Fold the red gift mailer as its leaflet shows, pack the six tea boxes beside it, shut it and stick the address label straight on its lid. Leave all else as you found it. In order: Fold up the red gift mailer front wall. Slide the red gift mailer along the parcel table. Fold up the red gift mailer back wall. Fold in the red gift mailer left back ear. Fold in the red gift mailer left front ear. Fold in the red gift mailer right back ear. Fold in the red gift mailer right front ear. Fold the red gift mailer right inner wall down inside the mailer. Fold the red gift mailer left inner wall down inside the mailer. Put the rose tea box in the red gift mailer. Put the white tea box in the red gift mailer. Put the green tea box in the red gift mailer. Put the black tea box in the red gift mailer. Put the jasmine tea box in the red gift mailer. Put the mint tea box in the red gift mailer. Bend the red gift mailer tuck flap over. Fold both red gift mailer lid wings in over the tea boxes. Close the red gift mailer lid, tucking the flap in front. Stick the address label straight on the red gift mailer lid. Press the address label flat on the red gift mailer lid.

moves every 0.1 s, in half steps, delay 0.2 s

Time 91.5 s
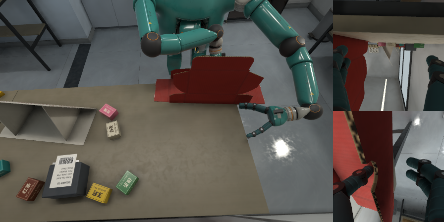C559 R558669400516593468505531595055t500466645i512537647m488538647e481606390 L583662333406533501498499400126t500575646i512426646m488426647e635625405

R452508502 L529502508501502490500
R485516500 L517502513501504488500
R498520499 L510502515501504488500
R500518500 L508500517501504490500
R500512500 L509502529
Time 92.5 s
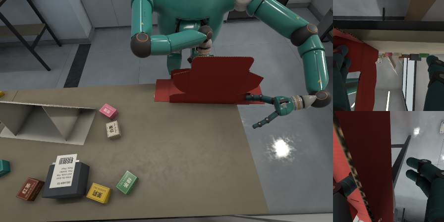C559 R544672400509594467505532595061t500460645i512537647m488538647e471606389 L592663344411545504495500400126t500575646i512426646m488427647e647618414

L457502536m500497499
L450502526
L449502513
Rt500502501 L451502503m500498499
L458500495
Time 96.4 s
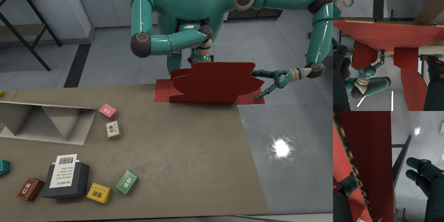C559 R544671400509594467505533594060t500461646i512537647m488538647e471606389 L602662383411545504495500400126t500575646i512426646m488426647e666598443

L476500475
L491496456
L491494448
L481494447
L470494450
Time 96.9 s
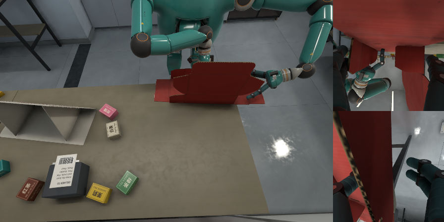C559 R544671400509594467505533594060t500461646i512537647m488538647e471606389 L595662381411545505495500400126t500575646i512426646m488426646e665601441

L461494459m500502501
Rt500503500 L453496469
L448498478m500503501
L451498491
L454500500m500504501
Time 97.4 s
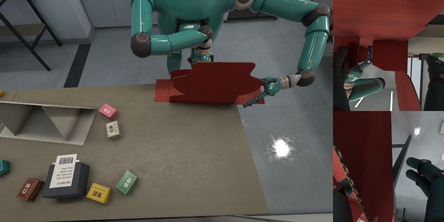C559 R544671400509594467505533594060t500461646i512537647m488538647e471606389 L586661369411545505494500400126t500575646i512426646m488424646e661609432

Rt500503500 L462502504m500503501
L469502506
L479502509
L488502507m500501501
L520500495
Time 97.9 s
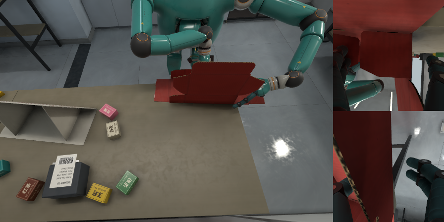C559 R544671400509594467505533594060t500461645i512537647m488538647e471606389 L574661369411545505494500400126t500575646i512426646m488427647e659611429

L552500483e503488503
L581504476m500499500
L590506475
L560506485m500498499
L520502495
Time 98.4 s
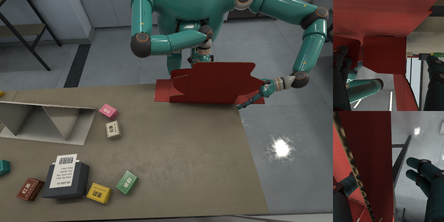C559 R544671400509594467505533594060t500461645i512537647m488538647e471606389 L583661367411545505495500400126t500575646i512426646m488428648e660609430

hold
hold
R499476498516500496500t500504500e478482498 L520490510501500496500t500498501i500502501m500502501
R497444497525498490500 L540478519500500494500t500493502i500506502m500505502
R493430496523498483500t500501500 L547472525500500494500t500498501i500502501m500502501
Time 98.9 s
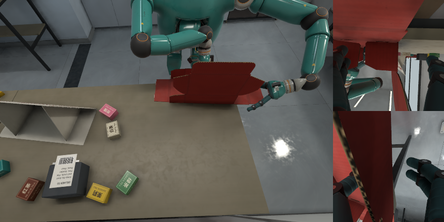C559 R544671400509594467505533594060t500461645i512537647m488538647e471606389 L591661365411545505495500400126t500575646i512426646m488426647e660610430

R487436501518496480500t500498500 L543474526500500492500t500493502i500506502m500506502
R484440500514496479500t500497500 L522472525498500485500t500499498i500502499m500502499
R484442500514498479500 L502468523498500477500t500495498i500506499m500506499
R484442500514498479500 L492466523499502473500t500499499i500498499m500498499
R478444498512496478500t500496500i500504500m500504500 L492466523499500473500t500494502i500504501m500504501
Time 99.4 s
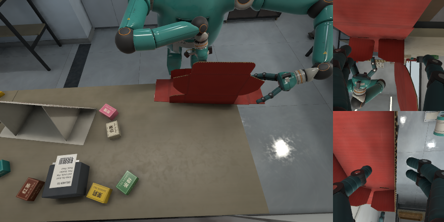C559 R542655400524596485505514599058t500462645i512538647m488538647e456600389 L601655371415553504495500400119t500568648i512432648m488432649e664598438

R452464485508498477500t500496500e404502534 L492466523499500473500t500497499i500505499m500504499
R424486473504500476500 L485468523499500473500t500492499i500509499m500509499
R409496467502500476500t500494500i500506500m500505500 L460474516500502469500i500507498m500508498
R406496466502498478500t500496500i500504500m500504500 L436480508499502465500t500499500i500500501m500499500
R408496465502498478500t500493500i500507500m500507500 L427482503499500465500t500492501i500506501m500505501
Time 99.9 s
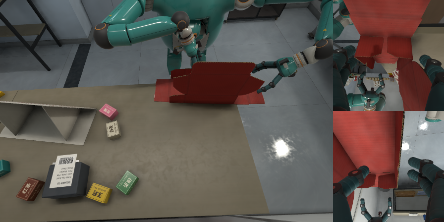C559 R531643397544590494506504600066t500458645i512541647m488541647e432600398 L599646377432573503495500400106t500562646i512439647m488438648e664584443

R408496465502500478500t500496500i500504500m500504500 L427484503499500465500t500500499i500504500m500504500
R407496467502500478500t500492500i500508500m500508500e420488596 L425482502497500464500t500499499i500502499m500503499
R412500464502498476500t500496500i500504500m500504500 L427484503497498464500t500500499i500501499m500502499
R429514448501498473500t500489500i500511500m500511500 L433498503498498468500t500497500i500502500m500501500
R448532432500500471500t500497500i500503499m500503499 L439514502499500475500t500499500i500501500
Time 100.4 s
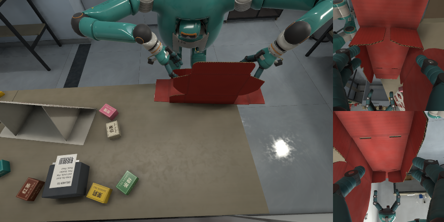C559 R506642388562578496506501600081t500450645i512548647m488548647e403601423 L580641379460592502494500400095t500557646i512445647m488445647e659591428

R456538424498500468500t500489500i500510499m500510499 L446520502497500479500t500495500i500504500m500505500
R457538422496500468500t500497500i500502499m500502499 L446518502497498479500t500489500i500509500m500510500
R454538423496500468500t500489500i500510500m500510500 L445518504497498479500t500498500i500502500m500501500e432506436
R461538423498500470500t500488500i500511501m500511501 L448524502497500481500t500504500i500497500m500496500
R482538421499500481500t500491501 L465546501
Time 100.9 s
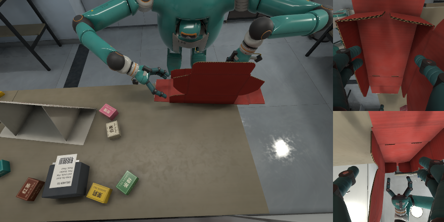C559 R492648372580560496505500600101t500440646i512558647m488558647e398612432 L566643379482598500495499400089t500553646i512447647m488448647e643597406

R506542417i500509500m500509500 L483568502499500496500
R519542414t500496499 L493580502
R522540419 L493576502
R529526446t500497499 L496556501
R536510474 L498536499
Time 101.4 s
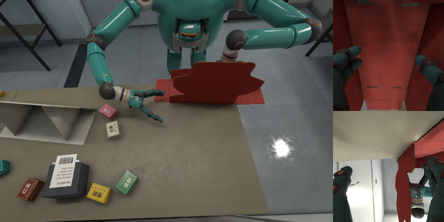C559 R487658350589545496505500600126t500428647i512572647m488572647e411627420 L556656380494600498495498400091t500555646i512447647m488446647e632604398

R525502492 L499528502
R509500498 L499524502
L499520502
hold
hold
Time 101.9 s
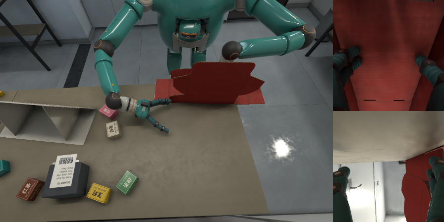C559 R494662340589545496505500600126t500425645i512574647m488574647e419629413 L555667380494600498495498400092t500555646i512446646m488446647e632609398

hold
R516498500 Li500500502
R531498506
R524500525
R507502543
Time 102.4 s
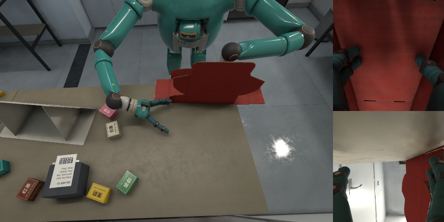C559 R495663340589545495505500600126t500425645i512574647m488574647e419629413 L555668380494600500494500400092t500555646i512446645m488446647e631610398

R505500551
R515500552 Li500500503
R529502547m500502499
R539502541m500503498
R548500530m500504498 Lt500500499
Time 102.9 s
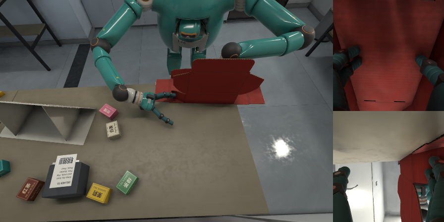C559 R500663351589546495506500600126t500425645i512574647m488572648e413629420 L555668380494600500494500400092t500555646i512446646m488446647e631609398

R554498521 Li500499502
R554498508
R548500500m500502499 Lt500501500
R537500493
R530500489 Li500499501
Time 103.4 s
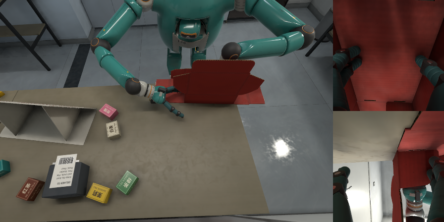C559 R513663359589545496505500600126t500425645i512574647m488575646e414630419 L555667380494600501494500400091t500555645i512446647m488446647e631609398

R524500488m500499500
R515500492m500498501
R482500504
R448502515
R420500520m500497502
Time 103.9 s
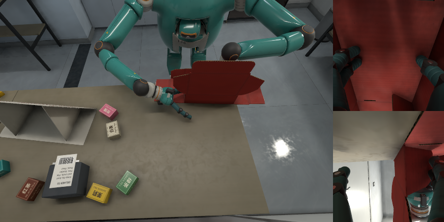C559 R520663357589545496505500600126t500425645i512574647m488576645e419631415 L555667380494600501494500400093t500556645i512446647m488446647e631609398

R414500520
R427500526m500499501
R444502532
R451502536
R454500539
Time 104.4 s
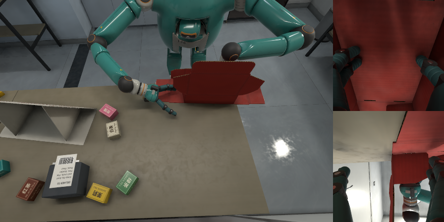C559 R502663362589545495505500600126t500425645i512574647m488574647e407629426 L555667380494600501494500400093t500556645i512446647m488446647e631609398

R470500556 Li500499501
R488500575
R494500585
R498498582
R517500560
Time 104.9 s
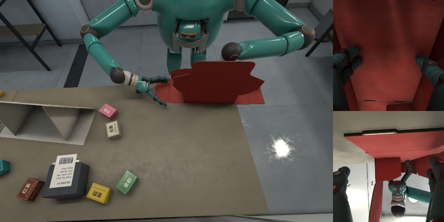C559 R492663377589546495505500600126t500425645i512574647m488574647e397624440 L555668380494600501494500400093t500556645i512446646m488446647e631609398

R536502535
R545504510
R541502493
R524498473
R504496455
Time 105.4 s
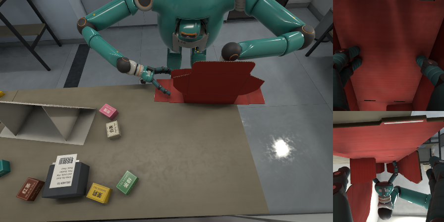C559 R498663391589545495505500600126t500425645i512574647m488574647e394621445 L555668380494600501494500400093t500556645i512446646m488446647e631609398

R502496447
R513494445m500500499
R524494449
R533494453m500498500
R543496464m500497501
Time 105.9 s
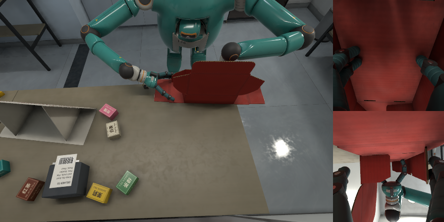C559 R501662381589545496505500600126t500425645i512574647m488575647e399625436 L555668380494600501494500400093t500556645i512446646m488446647e631609398

R551496472m500496502
R550498484m500496502e524500463
R545500494m500496502
R537502502m500496502
R531502506
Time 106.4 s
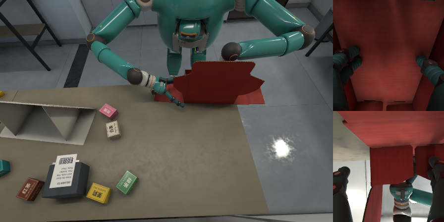C559 R514661371589545496505500600126t500425645i512574647m488575646e408628425 L555668380494600501494500400093t500556645i512446646m488446647e631610398

R525502507
R515500506m500499500
R482500497
R445502487
R415506485m500502499
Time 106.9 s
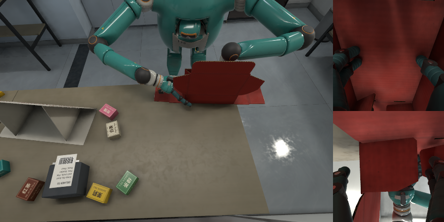C559 R521661372589545496505500600126t500425645i512574647m488572648e411628421 L555668380494600501494500400093t500556645i512446646m488446647e631610398

R408508490
R438506493m500502499 Li500500502
hold
Rm500501500
hold
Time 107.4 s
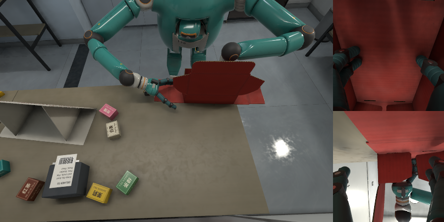C559 R503662370589546495505500600126t500425645i512574647m488573647e404627430 L555668380494600501494500400093t500556645i512446646m488446647e631610398

hold
hold
R479496523 Li500499502
R460492547
R452492553
R454492554
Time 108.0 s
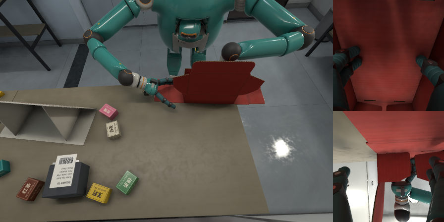C559 R501661372589545496505500600126t500425645i512574647m488574647e402626432 L555667380494600501494500400093t500556645i512446647m488446647e631610398

R454492554500500500500
R456492556
R459498566501500498500
R463504577 Li500499501
R464506581501500496500
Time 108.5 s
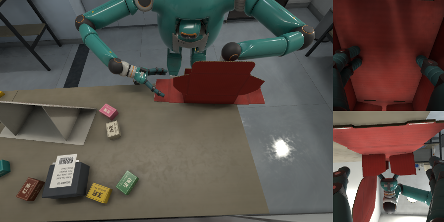C559 R488659387589546495506500600126t500425645i512574647m488574647e392616448 L555667380494600501494500400093t500556645i512446647m488446647e631610398

R464504581
R465504577499498496500e492428552
R466508574499498496500e500414529 Le509502506
R475522553500500492500 Li500499501
R492538529501498488500 Li500501501
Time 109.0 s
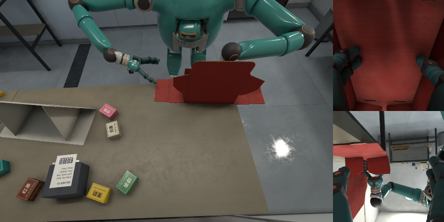C559 R479660407590544494506500600126t500425645i512574647m488574647e387599466 L555667380494600501494500400093t500556645i512446647m488446647e631609398

R495538511500498485500
R497544512500500485500
R499544512500500485500
R499544512500500485500
R511530507499500489500
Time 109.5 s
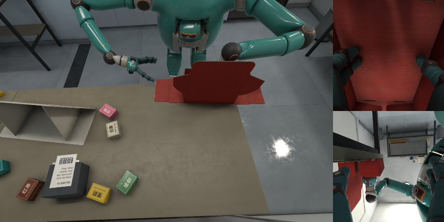C559 R475667417594534495506500600126t500425645i512574647m488574647e387606472 L555668380494600501494500400093t500556645i512446646m488446647e631609398

R524512502
R534502499
R534500497
R523494498
R509490498
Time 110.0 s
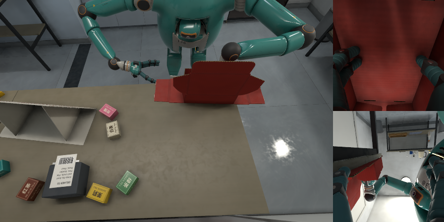C559 R479675419596526494506500600126t500425645i512574647m488574647e388618475 L555668380494600501494500400093t500556645i512446646m488446647e631609398

R502486499
R501486498t500501500
R501486498498498501500i500499500m500499500
R501484498495496503500t500502500i500498500m500498500
R499480496495494503500t500503501i500497501m500498501
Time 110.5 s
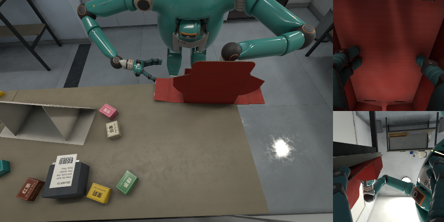C559 R482672419596526494506500600126t500425645i512574647m488574647e388617473 L555668380494600501494500400093t500556645i512446646m488446647e631609398

R498480493493494502500t500507503i500495502m500495502 Li500500502
R499482489490492506500t500515504i500489503m500489503
R498482483485490508500t500520504i500485504m500484504
R499480479483488508500t500520503i500485503m500485503
R499480479483486508500t500516501i500487502m500487502
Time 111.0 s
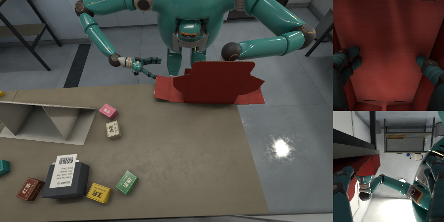C559 R482667418596528497501505600123t500430647i512570648m488570648e388612471 L555668380494600501494500400093t500556645i512446646m488446647e631609398

R500478477481484509500i500492500m500492500
R503476474476482512500t500508498i500493499m500493499
R503478472474482514500t500506497i500494498m500494498
R504478470474482514500t500508497i500492498m500492498
R507480473476482512500t500508496i500491497m500491497
